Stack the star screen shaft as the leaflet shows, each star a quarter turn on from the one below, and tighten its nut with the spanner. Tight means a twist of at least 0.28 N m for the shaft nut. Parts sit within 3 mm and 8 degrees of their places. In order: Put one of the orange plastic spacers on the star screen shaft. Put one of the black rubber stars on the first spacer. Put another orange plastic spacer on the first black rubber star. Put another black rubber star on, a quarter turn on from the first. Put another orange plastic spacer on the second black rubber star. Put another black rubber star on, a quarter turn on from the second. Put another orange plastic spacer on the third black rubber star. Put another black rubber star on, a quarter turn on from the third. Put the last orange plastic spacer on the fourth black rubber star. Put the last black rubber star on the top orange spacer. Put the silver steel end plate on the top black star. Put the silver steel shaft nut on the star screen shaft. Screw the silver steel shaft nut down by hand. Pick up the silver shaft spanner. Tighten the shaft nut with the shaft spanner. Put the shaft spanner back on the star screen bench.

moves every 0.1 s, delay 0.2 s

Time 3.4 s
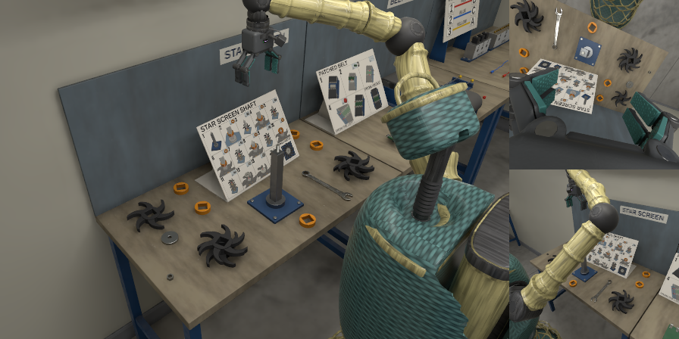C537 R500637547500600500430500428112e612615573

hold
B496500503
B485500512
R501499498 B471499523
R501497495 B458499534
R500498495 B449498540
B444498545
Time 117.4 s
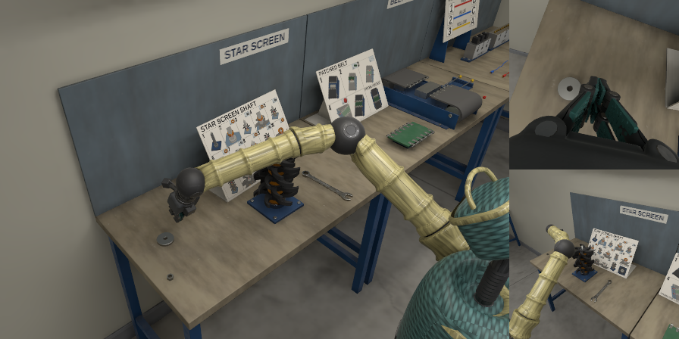C537 R436739513467586538576500565000e567673525

R538463513500493499500
R537464514500493500500
R537466516499492499500
R536468517499492499500
R537469516500492499500
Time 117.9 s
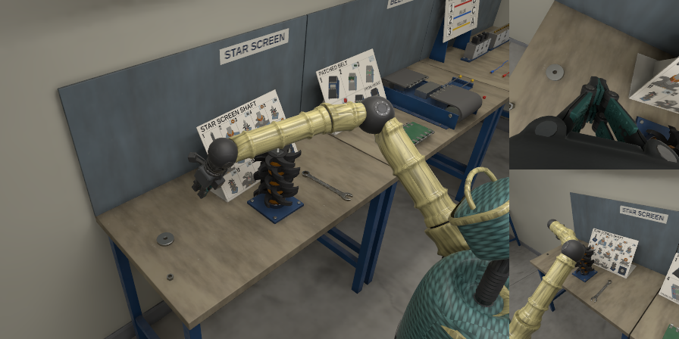C537 R456720521462586534566500575000e590663538

R538469516500491499500
R539469517500490500500
R540470519500490500500
R540472520500490499500
R538474521500490499500
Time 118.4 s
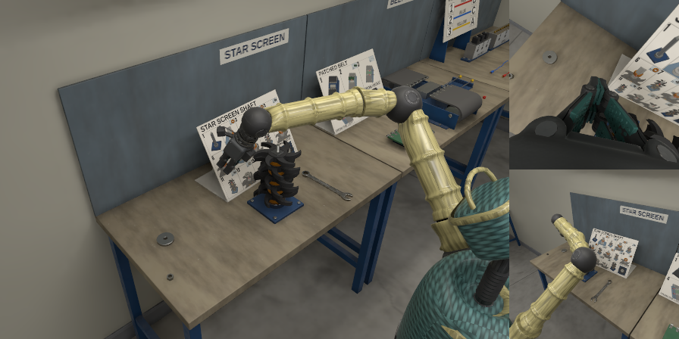C537 R477703530456586526552500585000e614660550

R538475522499490499500
R539475523499490499500
R541478523500490500500
R541484522500490500500e539519517
R538494520500492499500e534521516
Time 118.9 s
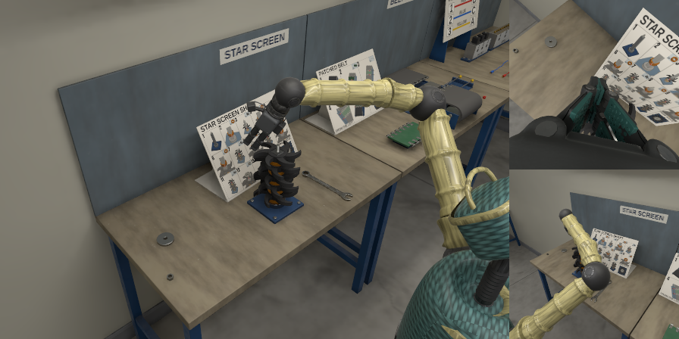C537 R498689542453586517535500594000e637665561

R531505517500494499500
R520510510500495499500
R511510504500497499500
R504506500
hold
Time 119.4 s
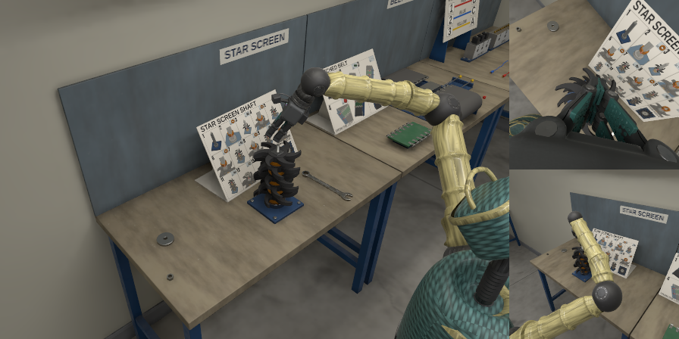C537 R515689551451586511523500597000e655675569

R500499500500500500500
hold
hold
R500500499
hold
R500501499
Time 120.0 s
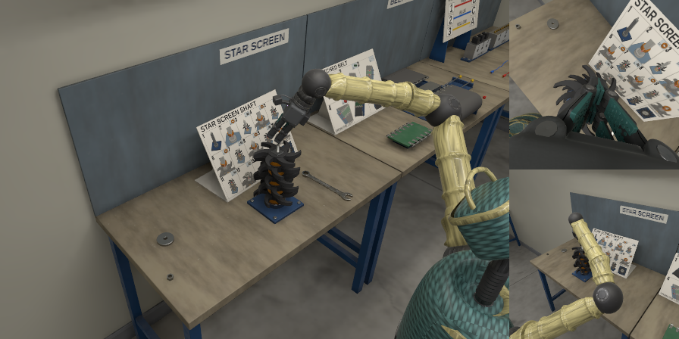C537 R516690551451586511522500597000e656676569

hold
hold
hold
R497488498500501500540
R492479495500502500540
R477485486500503500540
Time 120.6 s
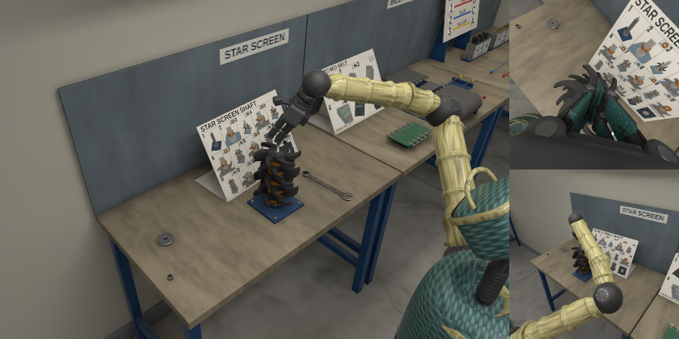C537 R515690551451587511523500597000e656676569

R462499479500504500540
R455513477500506500540
R456522477501506500531
R458526478501506500500
R458529479500507501500
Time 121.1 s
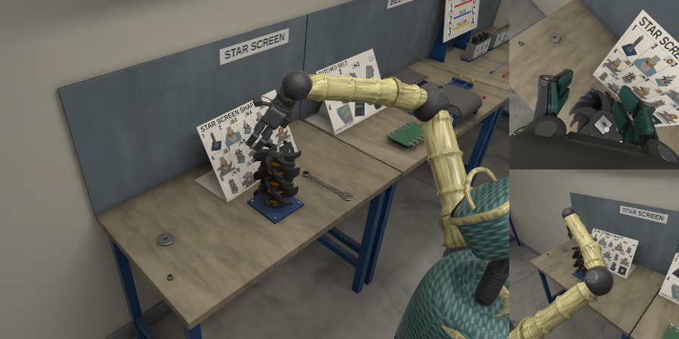C537 R499689542452587514530501595086e642668563

R457530479500507501500
R457530479500507501500
R457531478500507501500e455500484
R459532478501507500500
R459532478500507500500
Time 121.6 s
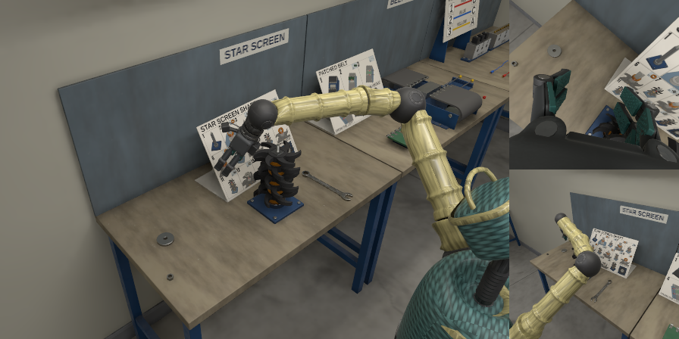C537 R475704531455587521542500591085e619663554

R458530478500507501500
R459532479501508501500
R459533479501508501500
R458533478500507501500
R458533478500507501500
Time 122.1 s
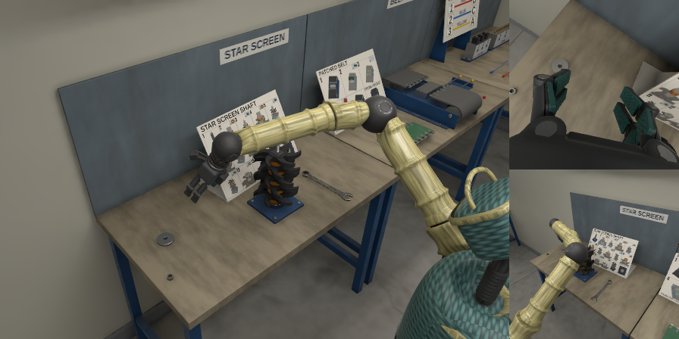C537 R453722519459587527555500584085e593665542

R458533479500507501500
R459532480501507501500
R465529481501506501500
R473525483500504501500
R486520491500502501500
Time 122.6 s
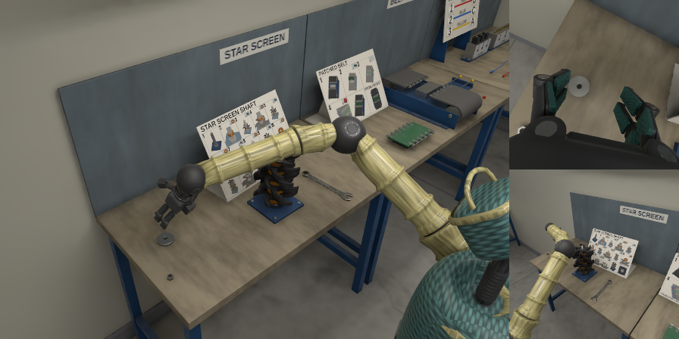C537 R432738508462587532565500576085e568673526

R496517498
R501510500
R501504500500501500500
R500500500
R500499500500500500500
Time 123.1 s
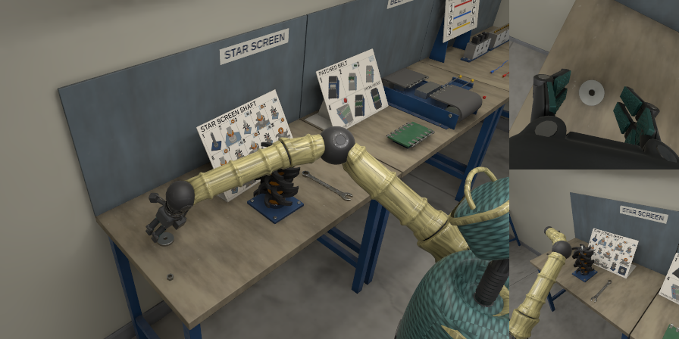C537 R425749503463587534568500573085e559679520

R499500500
R496502503
R493506506
R492514508
R493519508
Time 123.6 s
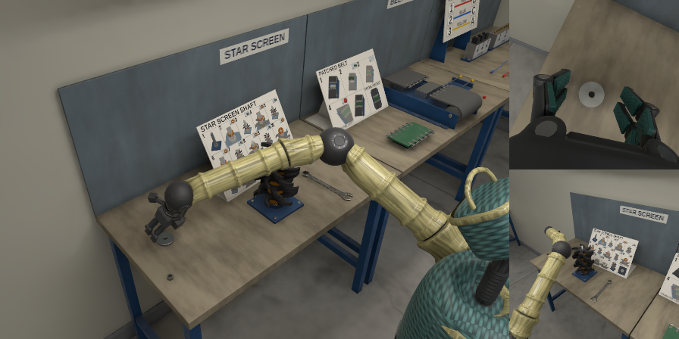C537 R424749504464587534568500573084e558679520

R497519505
R500514502
R501507500
hold
hold
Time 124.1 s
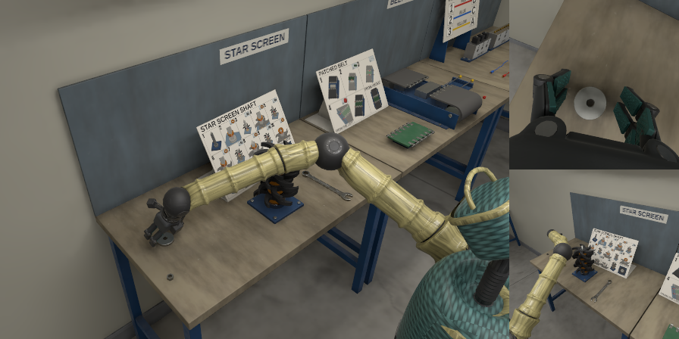C537 R421758507464587534568500573085e556685521

R500499500500500500460
R500499500500500500460
R500500500500500500460
R500500499500500500460
R500500500500500500490
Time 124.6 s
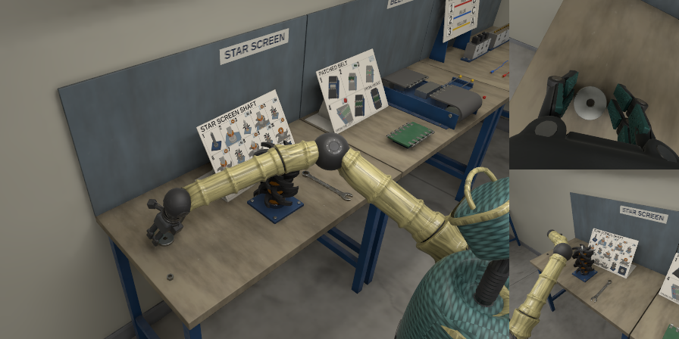C537 R421758507463587534568500573056e556685521

R500500500500500500490
R500500500500500500490
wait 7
R500500501
hold
hold
hold
R500488499
R502476500500499500500
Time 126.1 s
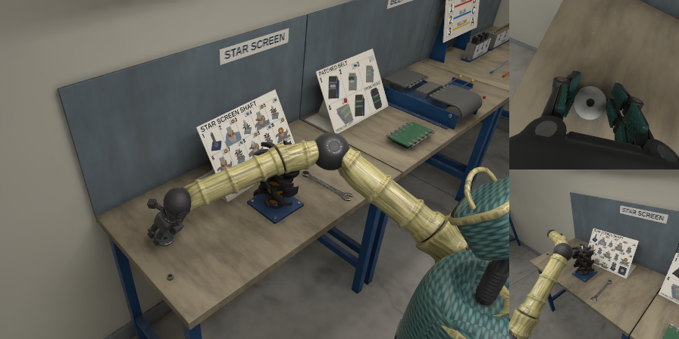C537 R421758508463587534568500573055e556685521

R514466502500497500500
R526463506500496500500
R535463511500495500500
R538466513500495500500
R539467515499495499500
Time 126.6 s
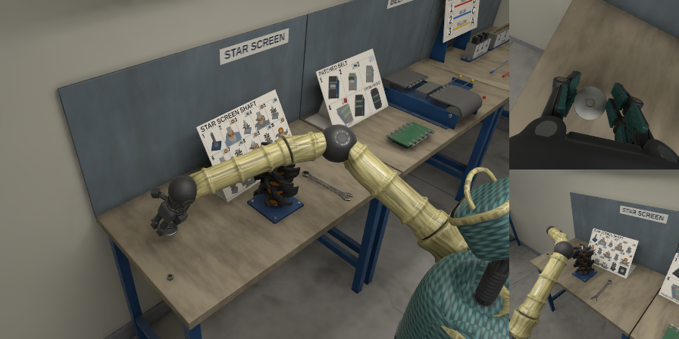C537 R427745509462586533565500576055e563678524

R539466515499494499500
R538466514500493499500
R537466514500493499500
R536466517500492499500
R537466521500492500500
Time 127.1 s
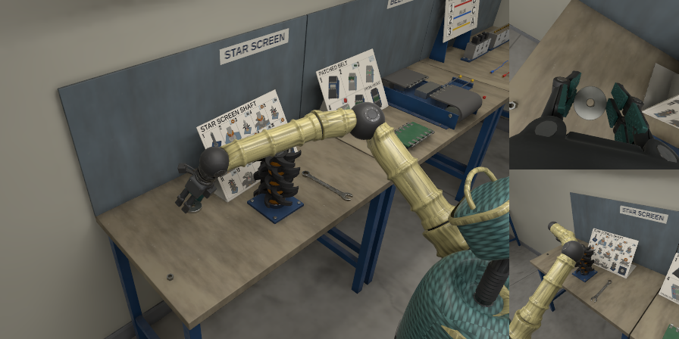C537 R448727517458586528556500583055e586667539

R539468521499492500500
R540470519499491499500
R540471519500490499500
R539471520500490500500
R539469520500490500500
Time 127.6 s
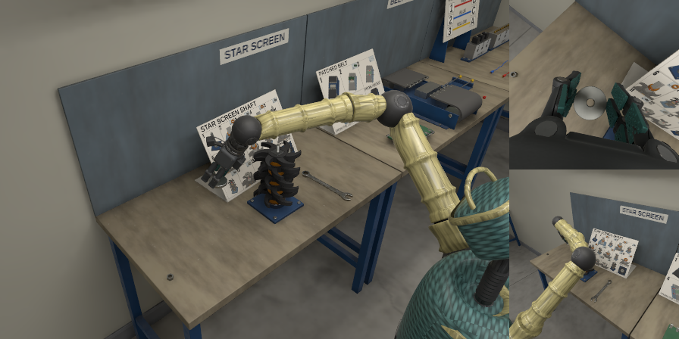C537 R469710527454586521543500590055e609664551

R539469520500490499500
R541471521500490499500
R542474523500490499500
R542477523499490499500
R541483522499490499500
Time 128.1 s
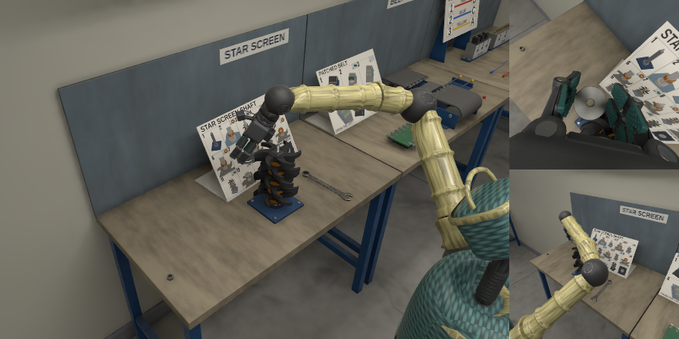C537 R490694538451586513525500597055e633667561

R538493520500491500500
R534502517500493500500
R522507511500495499500
R511508504500497499500
R504505500
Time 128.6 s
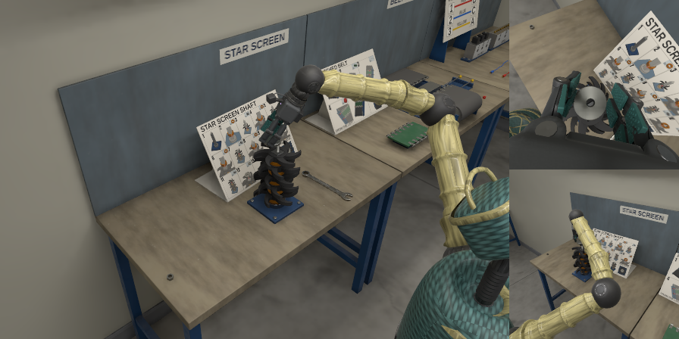C537 R511688550449586504508500600055e652676569

hold
hold
R499499499
hold
hold
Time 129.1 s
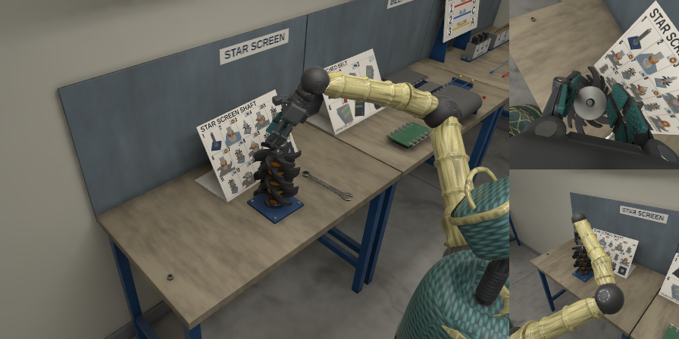C537 R514690551450587502505500600055e655679571

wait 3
R500503499e500505503
R501508499
R500515500
R500518499
R500513500
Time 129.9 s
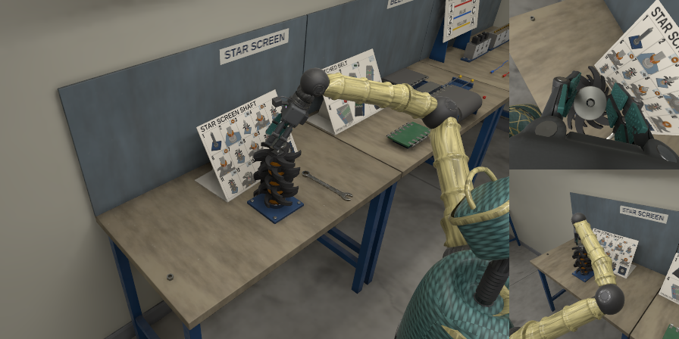C537 R515692551450587503505500600055e655680571

R501507499500500500519
hold
R500500499
hold
hold
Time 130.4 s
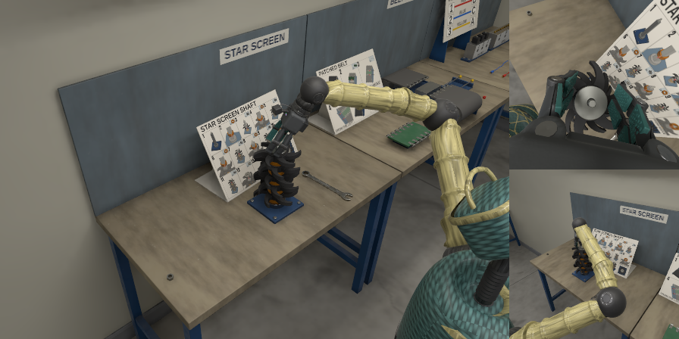C537 R515698551450587502505500600075e657682573

hold
R499489499500498499500
R495480497500496498500
R478484486500493496500
R461495477501490495474
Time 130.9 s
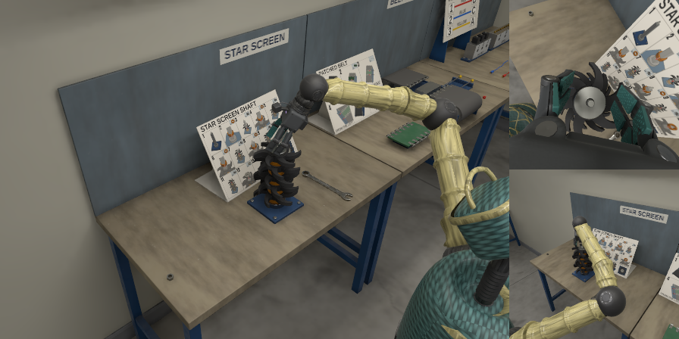C537 R514695551451587501503500600075e656682572

R452505474501488494500
R454508473501487493500
R457514471501487493500
R458519466501486494500
R462522464502485494500
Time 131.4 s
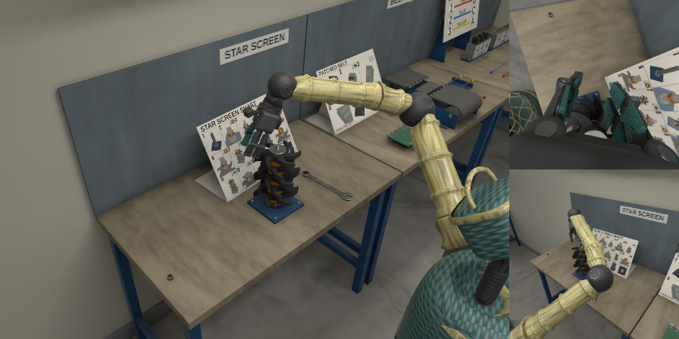C537 R493695538462592493482500598049e632673565

R466522463502485494500
R469524460503484495500
R471527457503484495500
R473528458503484494500
R473528461504483495500
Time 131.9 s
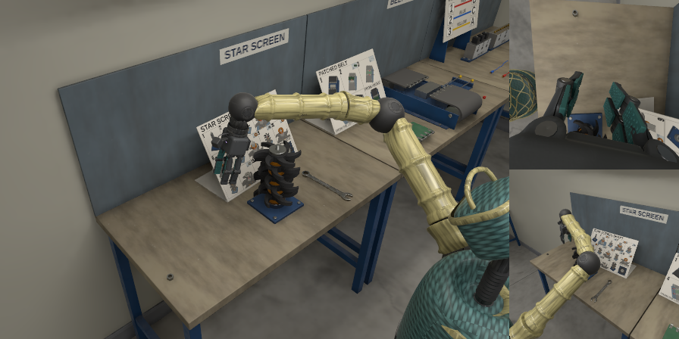C537 R474708518476596488454500589049e605673556

R471528462504483495500
R470527462504483495500
R470528462504483496500
R471530463504483497500
R471530464505483497500
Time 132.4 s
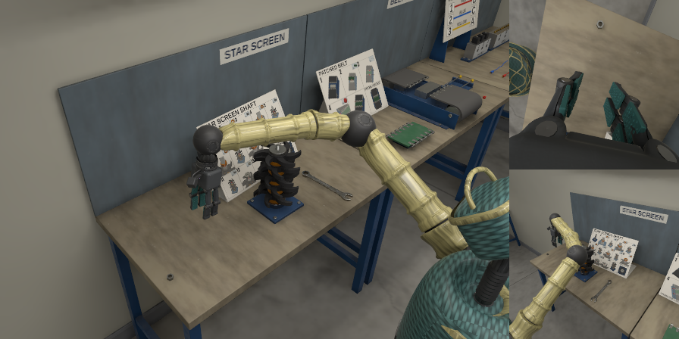C537 R458723496491599489428501570049e579677542

R470529464505484498500
R470528464504484498500
R471527467504485499500
R474526471504487499500
R480524476503490500500
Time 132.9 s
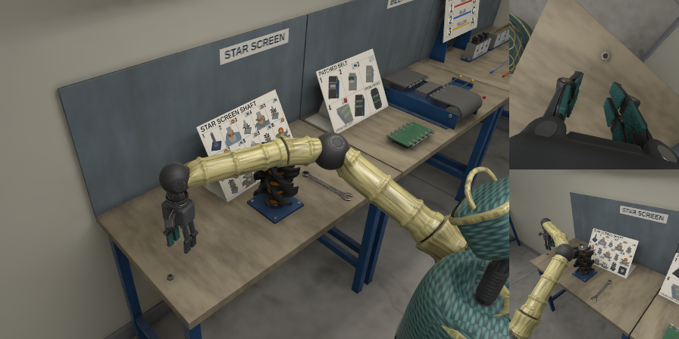C537 R442739476499600496410501544049e557686523

R489520486502493500500
R498516495
R501508499
R501502500500500501500
hold
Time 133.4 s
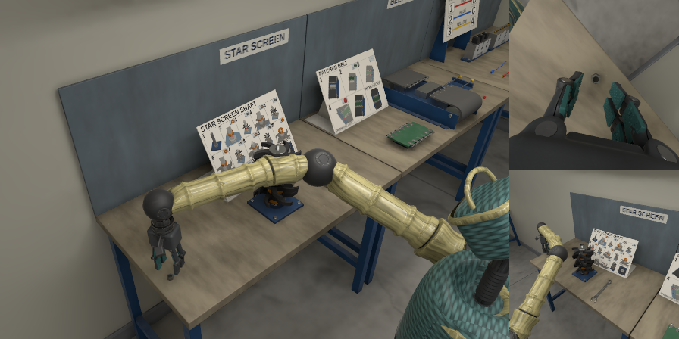C537 R435751467501600500405501531049e546693512

hold
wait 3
R500500501
hold
hold
hold
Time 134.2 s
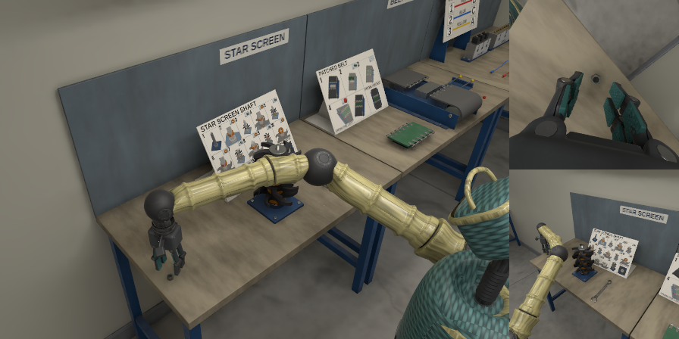C537 R435751468500600500405500531049e547693513

R500504497500503500486
R499509495500507500500
R498515494500511500500
R498518494500514500500
R499518496500511500500
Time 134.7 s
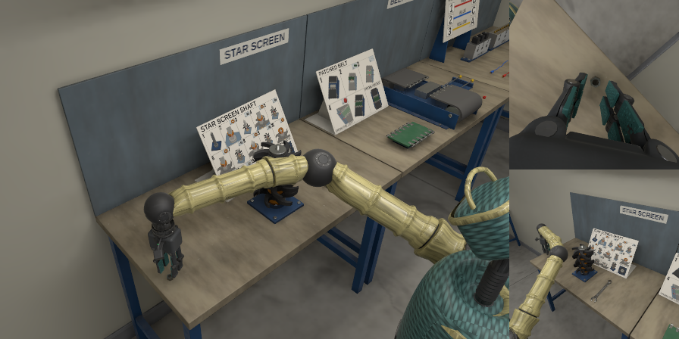C537 R434753466500600500407500538034e546694512

R500515498500506500500
R500508499
hold
hold
R500500500500500500466
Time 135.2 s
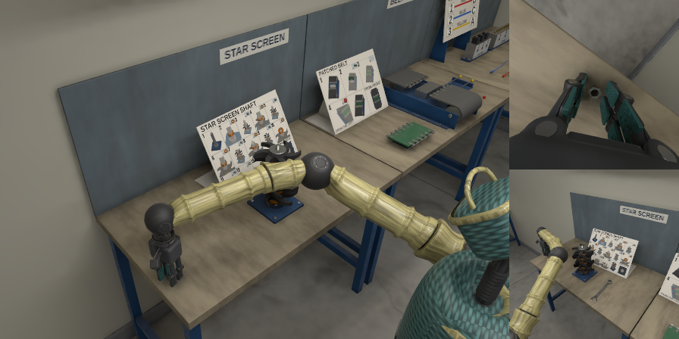C537 R434761465500600500414500550035e545697512

hold
hold
hold
hold
hold
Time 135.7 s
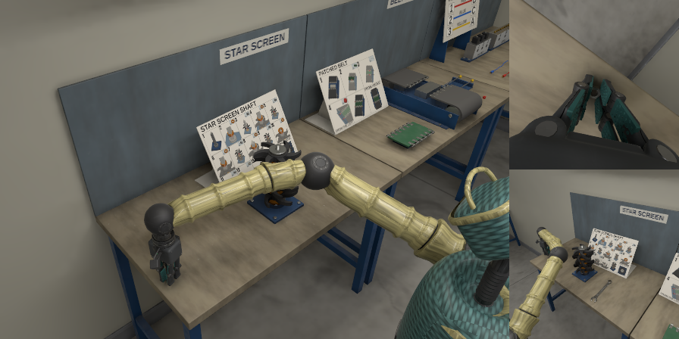C537 R434761465500600500414500550015e545697512

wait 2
R500487500
R502474502500499500500
R510464512499498501500
R519462525498497501500
R525463534498496501500
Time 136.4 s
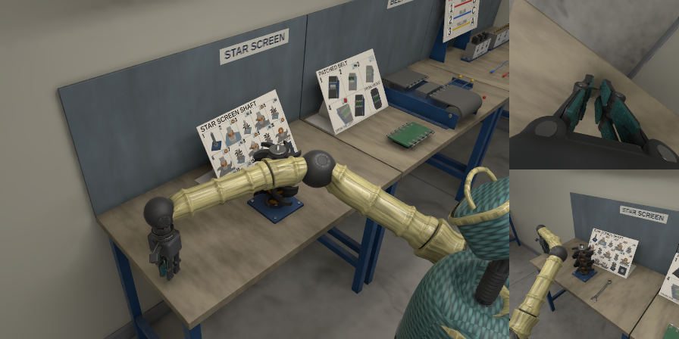C537 R435753466500600500413500549015e546694512

R527466535498495500500
R527468534498495500500
R528469535498496500500
R530469535498496500500
R531469535498495500500
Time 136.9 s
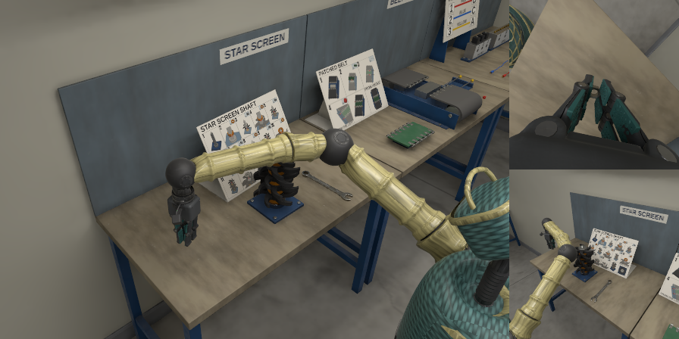C537 R448734484497600496409499542015e560685528

R530469536498494500500
R530469537497494500500
R530471537497495500500
R532472536498495500500
R533473534498494500500
